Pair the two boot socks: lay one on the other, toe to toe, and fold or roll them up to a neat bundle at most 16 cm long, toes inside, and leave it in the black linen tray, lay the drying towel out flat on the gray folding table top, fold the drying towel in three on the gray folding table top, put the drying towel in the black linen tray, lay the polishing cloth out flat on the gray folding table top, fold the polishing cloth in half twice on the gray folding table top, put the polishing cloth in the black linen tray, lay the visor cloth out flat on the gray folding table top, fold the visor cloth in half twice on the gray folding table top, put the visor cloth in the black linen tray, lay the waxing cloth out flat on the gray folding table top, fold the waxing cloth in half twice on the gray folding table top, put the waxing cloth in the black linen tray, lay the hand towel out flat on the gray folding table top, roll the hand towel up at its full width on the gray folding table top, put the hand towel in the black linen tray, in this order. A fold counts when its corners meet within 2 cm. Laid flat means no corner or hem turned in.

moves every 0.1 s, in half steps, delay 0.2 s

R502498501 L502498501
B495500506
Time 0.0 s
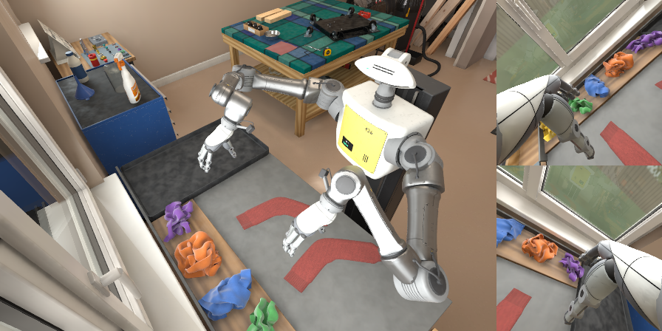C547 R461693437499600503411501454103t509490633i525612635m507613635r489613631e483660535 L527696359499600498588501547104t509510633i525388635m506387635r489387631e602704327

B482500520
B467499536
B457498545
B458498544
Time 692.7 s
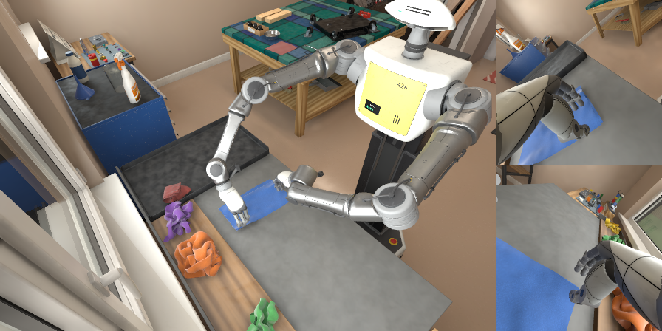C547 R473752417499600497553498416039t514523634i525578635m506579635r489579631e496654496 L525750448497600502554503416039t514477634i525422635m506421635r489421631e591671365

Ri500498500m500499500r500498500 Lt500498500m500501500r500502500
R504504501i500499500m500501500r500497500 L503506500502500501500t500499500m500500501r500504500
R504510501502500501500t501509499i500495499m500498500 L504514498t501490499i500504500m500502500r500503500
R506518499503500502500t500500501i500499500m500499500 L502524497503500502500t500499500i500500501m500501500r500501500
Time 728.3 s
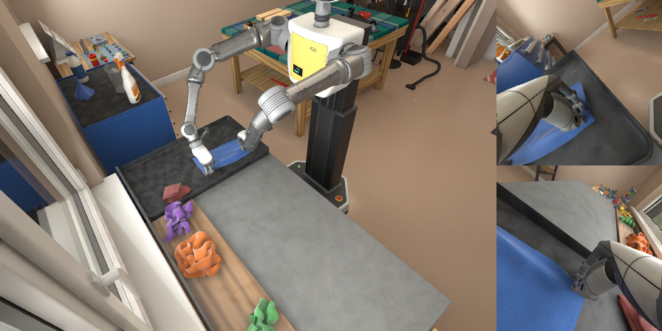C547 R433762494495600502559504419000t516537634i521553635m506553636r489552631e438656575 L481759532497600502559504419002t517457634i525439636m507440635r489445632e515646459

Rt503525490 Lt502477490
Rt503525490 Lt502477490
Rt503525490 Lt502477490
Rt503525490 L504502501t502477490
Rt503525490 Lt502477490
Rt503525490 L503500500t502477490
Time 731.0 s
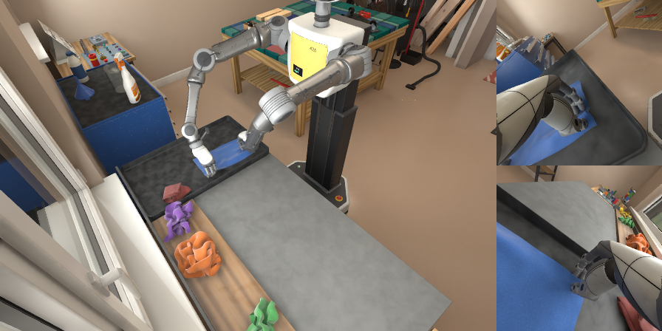C547 R434762493496600502559504419011t516537634i525564636m507564636r489565632e438657574 L482760531497600502559504419017t516466634i525433635m507433635r489433632e516646458

R505496496t499497500i500504500m500504500r500504500 L505498496t499503500i500497500m500497500r500496500
R507496493t499495500i500506500m500506500r500505500 L509498491t499506500i500494500m500494500r500494500
R507496493i500505500m500505500
hold
hold
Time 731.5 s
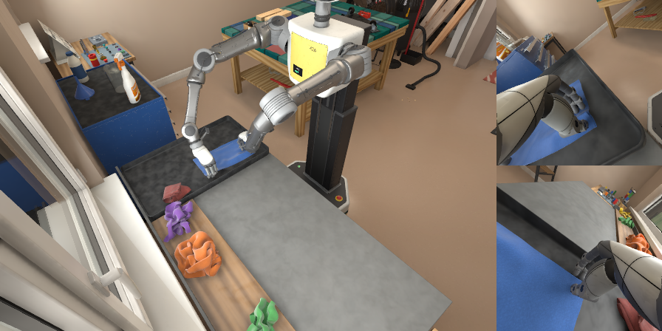C547 R435762492496600502559504419019t516533634i525568635m507569635r489569632e438657573 L482760530497600502559504419025t515470634i525429635m507429635r489428632e517646457

hold
hold
hold
R507496497t500498500i500501500m500501500r500502500 L508498496t500501500i500499500m500499500r500499500
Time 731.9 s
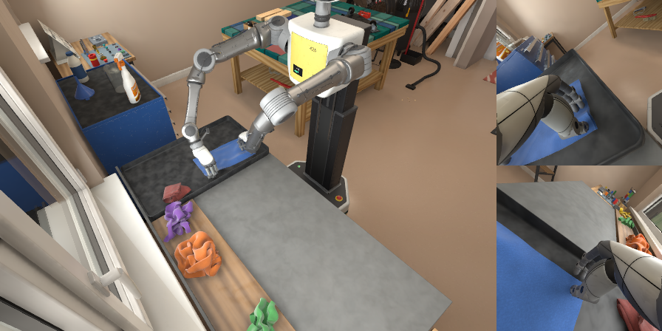C547 R435762492496600502559504419021t515532634i525570635m507570636r489570632e438656573 L482760530497600502559504419028t515472634i525427635m507427635r489427632e517646456

R509496494t499495500i500505500m500505500r500505500 L510498492t499505500i500495500m500495500r500495500
R508496496t499495500i500505500m500505500r500506500 Lt499506500i500494500m500494500r500494500
Rr500504500
hold
Rt500499500
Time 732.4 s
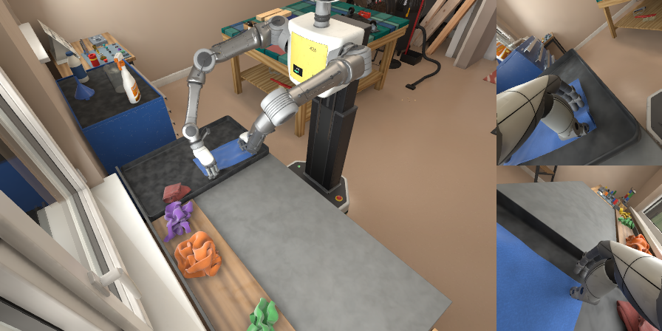C547 R436762491496600502559504419029t515528634i525573635m507574636r489574632e438656572 L483760528497600502559504419036t514475634i525423635m507423635r489423632e518646455

L503498500
hold
R503496500
R504490498 L503492502
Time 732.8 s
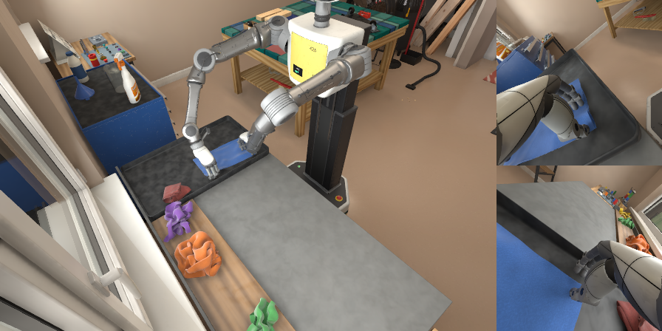C547 R436762491496600502559504419032t515526634i525575636m507575636r489576632e438656573 L483760528497600502559504419040t514478634i525421635m507421635r489421632e518646455

R504484498 L503484502
R504476498 L503476502
R504472498 L502472501
R501468498500502500500 L503470500500498500500
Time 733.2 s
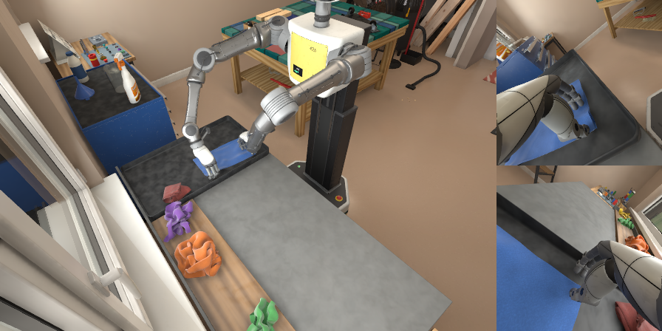C547 R436760491496600502559504419032t515526634i525575636m507575636r489576632e438655572 L483758528497600502559504419040t514478634i525421635m507421635r489421632e517644455

R500468500498504499500 L503472500498496499500
R496470502498504499500 L504474498498496499500
R490474503498504499500 L502474497500496500500
R486474502498504499500 L501474491500496500500
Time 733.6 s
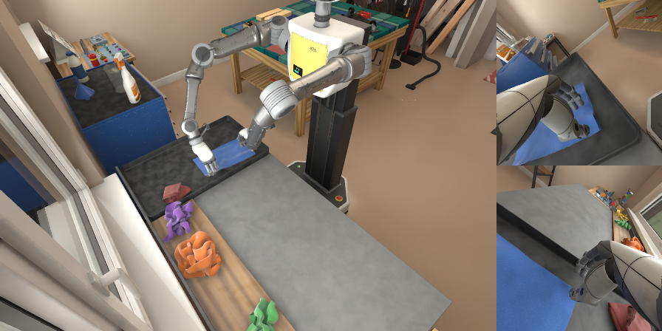C547 R436754490496600501558504418032t515526634i525575636m507575636r489576632e437650574 L483753528497600502560503420040t514478634i525421635m507421635r489421632e517638456

R483474503498504499500 L502476487500496500500
R479474505498504499500 L502478484500496500500
R477476506498504499500e500490500 L503478482498496499500
R472476505500504500500 L504480481498496499500
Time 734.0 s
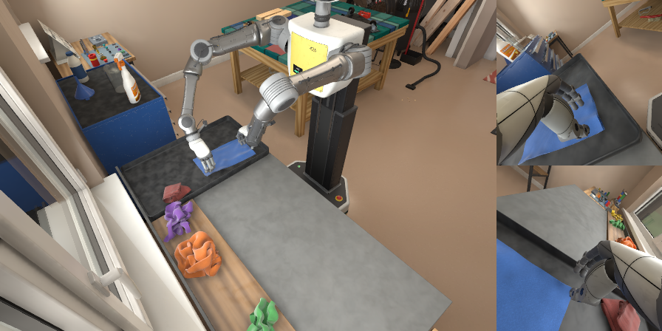C547 R433749491497600500555502417032t515526634i525575636m507575636r489576632e436647576 L483748526497600501563503422040t514478634i525421635m507421635r489420632e517632456

R472476505500504500500 L505482479500496500500
R477482506498504499500 L505486482500496500500
R482486505 L505490486
hold
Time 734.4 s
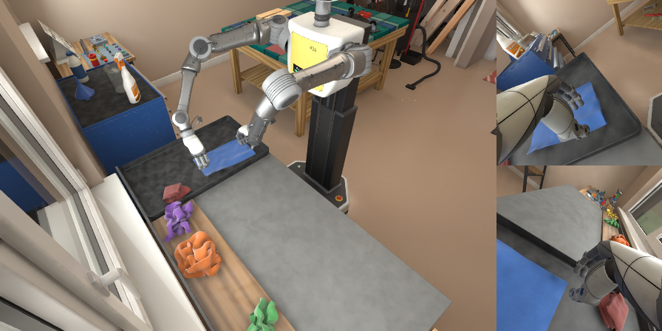C547 R427744492497600500553501415032t515526634i525575636m507575636r489576632e436643577 L484744522497600501565502424040t514478634i525421635m507421635r489420632e520628453

hold
hold
hold
hold
R500498503500508500500t500501500i500499500m500499500r500497500 L500498503t501495500i500503500m500504500r500504500
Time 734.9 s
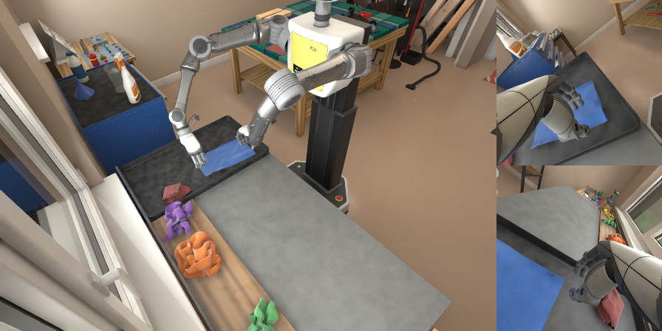C547 R424743492498600499552500415032t515526634i525575636m507575636r489576632e435643578 L484743520498600501566502425040t514478634i525421635m507421635r489420632e521627452

R501498506500518500500t500506499i499496499m500498499 L498498506t501494500i500505500m500505500r500506500
R499498509500526500500t500501500i500498500m500498500r500498500 L498498510500502500500m500505500
R499498509500532500500t500504500i500498500m500498500 L497498515t500499500i500501500m500501500
R498498510500536500500t500509498i500495499m500497499 L495500514500502500500t501492498i500503499m500502499
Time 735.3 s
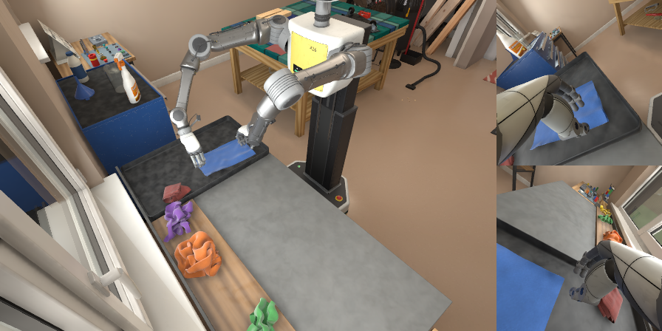C547 R424743493498600499545500410027t515529634i525572635m507574635r489573632e435643579 L483743521498600501566502425032t515473634i525424635m507425635r489425632e521627452

R498498510499538502500t500499500i500501500m500499500 L495500514500504500500t500499500i500501500m500502500
R496498509500536503500i500502500m500501500 L496500512t500497500i500502500m500501500
R499498509502536501500 L496500512500504500500t500493498i500504499m500503499
R499496509500536500500 L497498515t500502500i500501500m499500500
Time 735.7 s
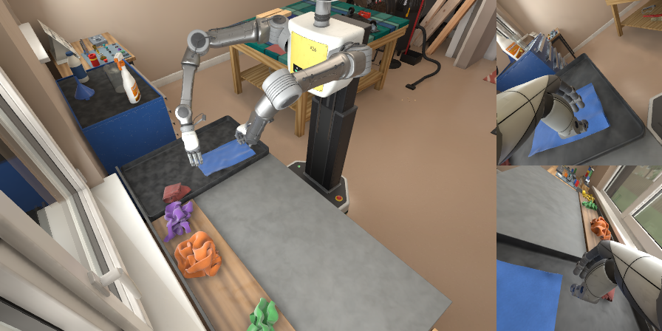C547 R423743495498600500519500402022t516533633i525571635m507571635r489573632e433639585 L482743524498600501564502423026t515469634i525427635m507427635r489426632e519628454

R500496510500536500500 L498498513500502500500
R500498510500536500500 L498500513500504500500m500499501
R499498509499536502500 L498500513
R499498509500536503500 L496500512500502503500
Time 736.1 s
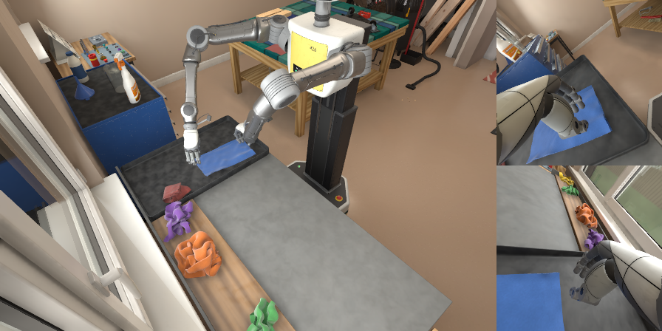C547 R422743497498600501493501400028t515528634i525573635m507573635r489573632e433636587 L480743526499600500562501422026t515470634i525428635m506428635r489426632e518629455

R500498510502536501500 L495500514500502503500
R500498510500536500500 L495500514500504500500
R499498509500536500500 L495500514500504500500
R499498509500538503500 L495502514500504500500
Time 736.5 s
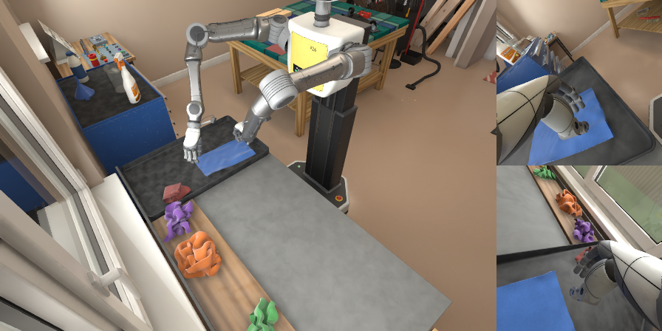C547 R422743499498600501466501406028t515528634i525573635m507573635r489573632e433633587 L479744529498600501560502420027t515471634i525428635m507427635r489426632e517630457

R500498510500536503500 L498502513
R500498510502536501500e501504491 L498502513500502500500
R499498509500536500500 L498500513502504501500
R499498509502536501500e500518497 L498500513
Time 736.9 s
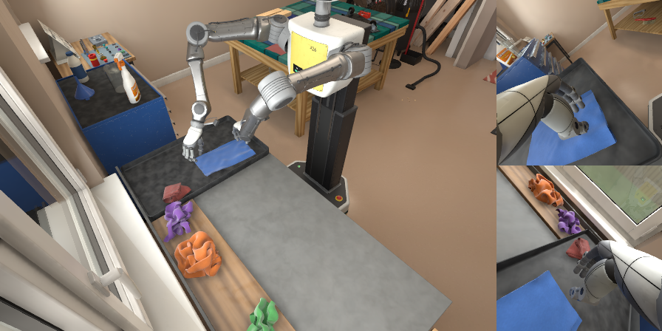C547 R421743501498600501442500418028t515528634i525573635m507573635r489573632e433631587 L478744532498600501558501419027t515471634i525428635m507427635r489426632e516632458

R499498509502536501500 L496502512500502500500
R500498510502536501500 L496502512500504500500
R500498510500536500500 L496500512
R500500510500536500500 L496500512499502502500
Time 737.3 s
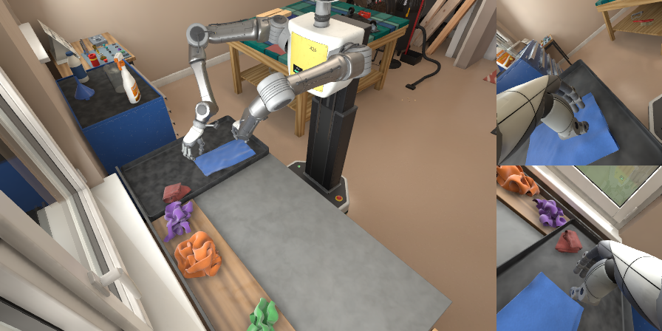C547 R420743502499600502422501437028t515528634i525573635m507573635r489573632e433634587 L476745535499600501557502418027t515471634i525428635m507427635r489426632e515634460

R500500510502534501500e504502476 L498500513
R501498506502522501500 L499500509
hold
R503498500
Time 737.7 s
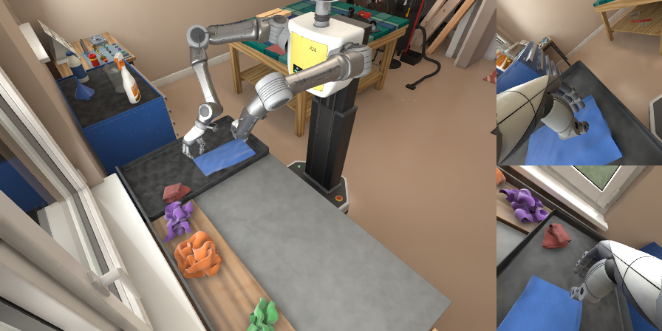C547 R419743504500600502409501458028t515528634i525573635m507573635r489573632e434634584 L475745537498600500555501417027t515471634i525428635m507427635r489426632e513634462

hold
R503498502500502500500 L503498502
R501500506500514500500 L500500507
R500502510500528500500 L499500512500502500500
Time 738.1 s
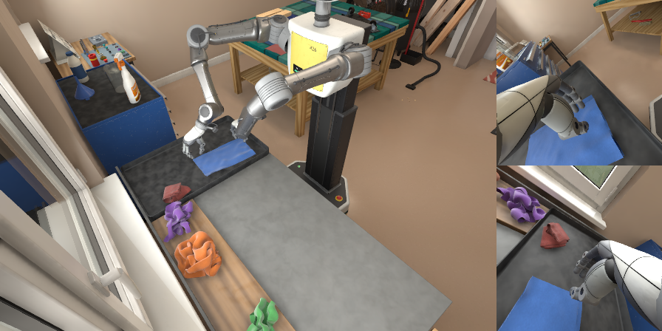C547 R419743505500600503408501460028t515528634i525573635m507573635r489573632e434634583 L475745537498600500555502417027t515471634i525428635m507427635r489426632e513635462

R501502513500536500500 L497502515
R501502516500538500500e506508477 L496502517
R501504516502538501500 L496504517
R501506516502536501500 L496502517
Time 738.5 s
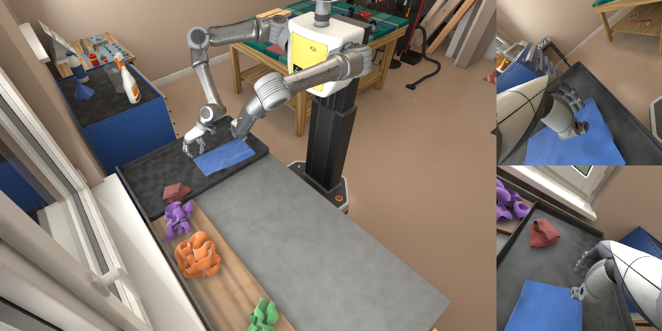C547 R419744507501600502402501479028t515528634i525573635m507573635r489573632e434636582 L474746540498600500554501416027t515471634i525428635m507427635r489426632e512635464

R501506516502536501500 L493500517
R502512518500536500500 L496504517500502500500
R501512516500536500500e504516476 L496504517
R500510514501538498500 L497506515
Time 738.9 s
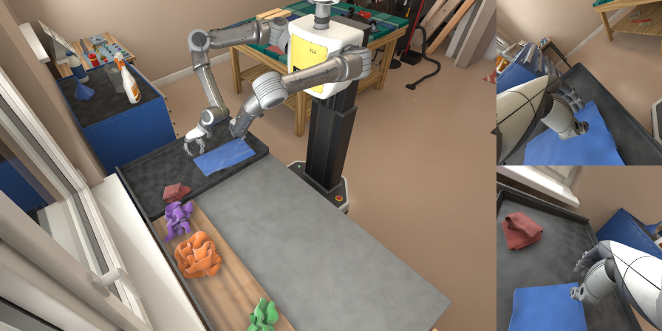C547 R418746510501600502400501506028t515528634i525573635m507573635r489573632e435638579 L472747543498600500554501416027t515471634i525428635m507427635r489426632e510637467

R501510513502538501500 L496506512
R501516516502536501500 L498508513500500500500
R501510513500536500500 L495504514
R501512513501536498500 L496506512497502500500
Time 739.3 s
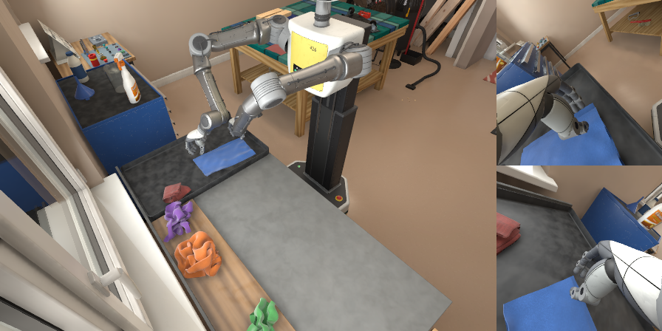C547 R418749513502600501406502533028t515528634i525573635m507573635r489573632e436641576 L471749546499600500554501416027t515471634i525428635m507427635r489426632e509639470

R502514511503536500500e510522475 L499506509
R500512510502536501500 L500506507
R501512508500536500500 L500508507
R503514507500536500500 L499508504
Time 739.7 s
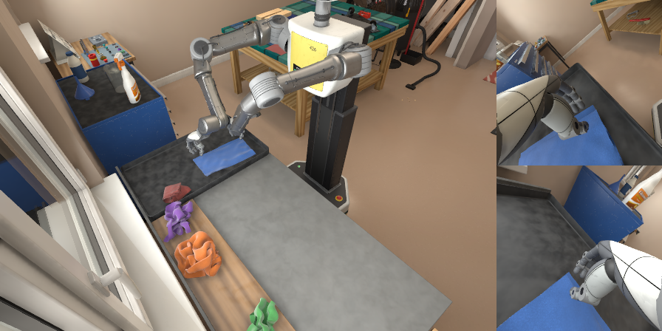C547 R417752516503600501418502557028t515528634i525573635m507573635r489573632e437645573 L469750549499600499553500415027t515471634i525428635m507427635r489426632e507640473

R500512503500532500500 L499506504
R502512501500526500500 L502508504500502500500
R502516501502516501500 L504512501
R503518500 L506516499
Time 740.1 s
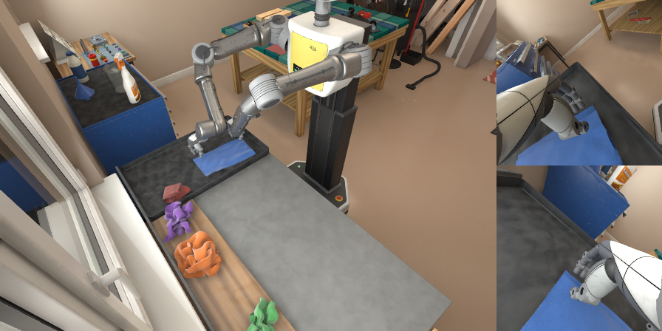C547 R417755516504600499435503576028t515528634i525573635m507573635r489573632e438650570 L469752550499600499553500415027t515471634i525428635m507427635r489426632e507642474

R504518498e509516484 L504520498
R503520500 L503522500
R501516498 L503518500
R503512500 L501512498
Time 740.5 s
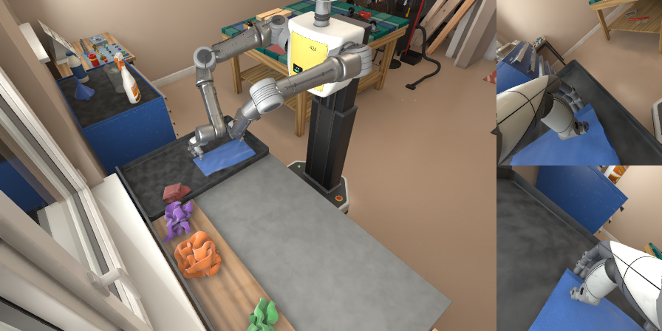C547 R417759516503600500438502579028t515528634i525573635m507573635r489573632e440653568 L469756550499600499552500415027t515471634i525428635m507427635r489426632e507646474

R503504500 L501506498
R503500500
hold
hold
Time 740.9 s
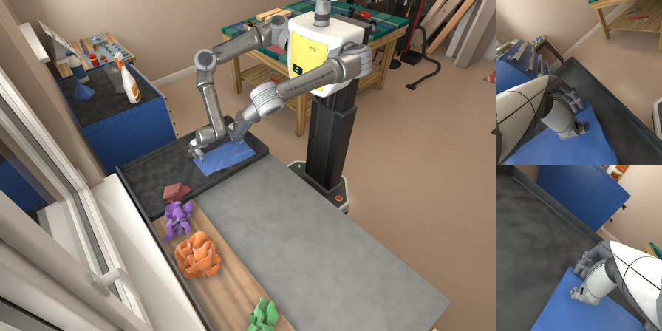C547 R417762516503600500438502579028t515528634i525573635m507573635r489573632e441656567 L469759549499600499552500415027t515471634i525428635m507427635r489426632e508650474

hold
R503500500
L502500501
R503502500 L502502501
R502502501 L504504501
R502502501
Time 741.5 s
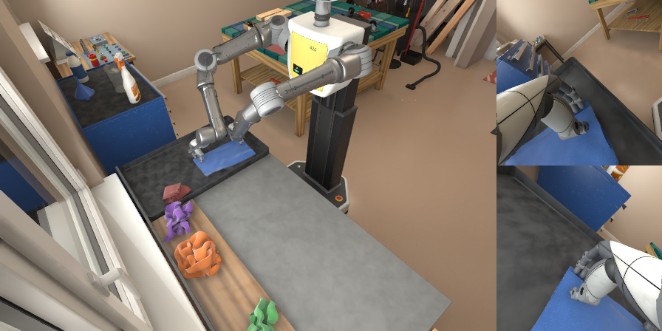C547 R417762516503600500438502578028t515528634i525573635m507573635r489573632e441656567 L469759549499600499552500415027t515471634i525428635m507427635r489426632e508650474

R503502500 L503502500
hold
R503502500t500503500i500499500m500499500r500497500 L503502500
Rt500507499i500497500m500498500r500495500
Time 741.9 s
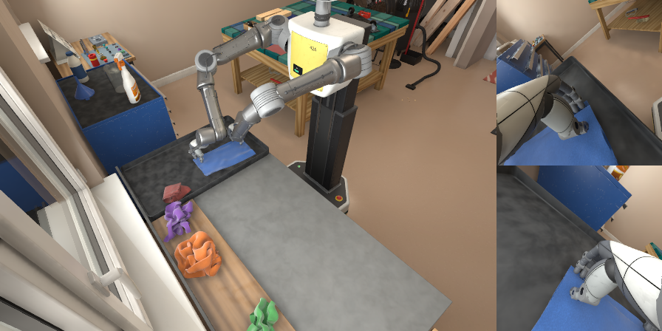C547 R417763516503600500438502578028t515528634i525573635m507573635r489573632e441657567 L469760549499600499552500415027t515471634i525428635m507427635r489426632e508651474

Rt501511498i499495499m500497499
Rt501509498r500496500
Rt500503500 Lt500501501
Rt499499500i500500501m500499500
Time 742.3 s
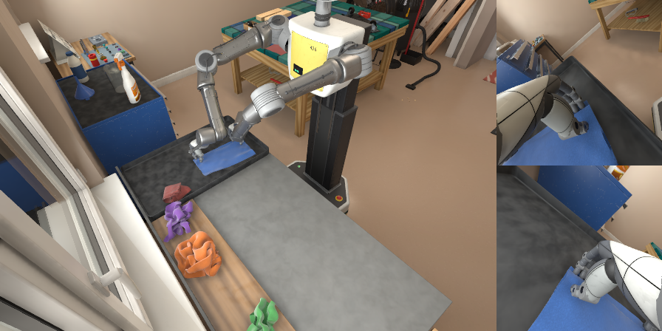C547 R417763516503600500438502578018t516535633i524569635m507571635r489569632e441657567 L469760549499600499552500415027t515471634i525428635m507427635r489426632e508651474

R503500502t499497501i501501501m500500501r500499500
R503500502503500502500t499496501r500499500 L503500500503500502500
R503500500507500505500r500498500 L503500500507500505500
R504500498508500506500m500499500 L504500498507500505500
hold
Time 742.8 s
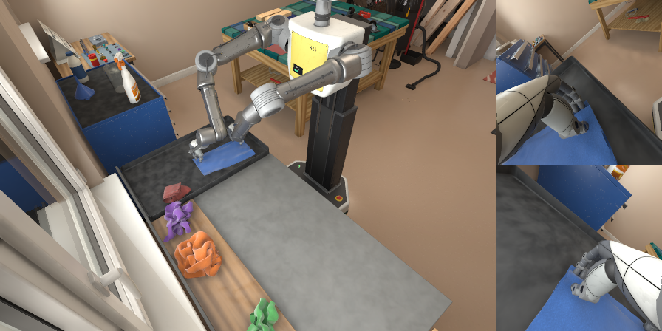C547 R417763516503600500438501578017t516536633i525569635m507570635r489566632e441657566 L469760550499600500552500415027t515471635i525428635m507427635r489426632e508651473

hold
Lt500501500
hold
hold
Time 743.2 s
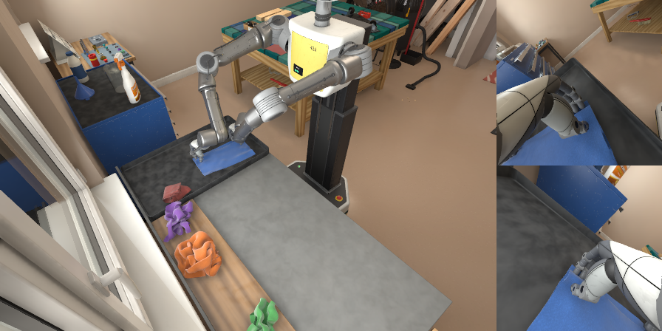C547 R417763516500600504438497578017t516535633i525569635m507569635r489565632e442658565 L469760549497600502552504415027t515471635i525428635m507427635r489426632e510653471

Rt499499501 L503502500t500498500i500501500m500502500r500503500
Rt500503500i499497500m500499500 Lt501495500i500504500m500505500r500506500
R503502500t500506499i499495499m500497500 L504502498t501495500m500505500
R504502498t500507498m500497499r500499500 Lt501495500i500504500m500505500r500506500
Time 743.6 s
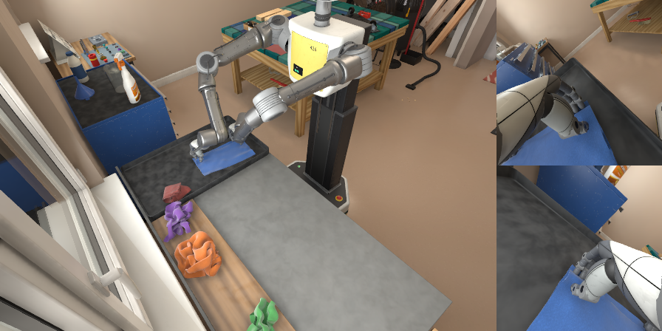C547 R417763516500600504438497578017t516536633i525569635m507569635r489565632e442658564 L469760549497600502552504415026t515471634i525428635m507428635r489428632e510653471

Rt500506498i500496498m500497499r500498500 L504500498t501495500i500504500m500505500r500506500
R503500500t500504499i500497499 L506500499t501494500i500504500m500506500r500506500
Rt499503500 L507502497i500504500m500506499r500506500
R504500498t499502500i500499500m500499500 Li500505500m500507499r500506500
